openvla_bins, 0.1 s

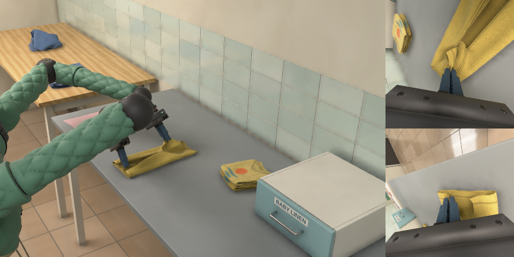R -270 146 1902, 34 93 -11, -44 26 86, 3. L -113 42 2050, 52 85 6, -67 36 65, 3. Base. Camera 1020, 1 -89 -45

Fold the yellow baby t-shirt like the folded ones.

128 129 129 125 129 126 14 127 132 131 126 124 122 0 128 128 128
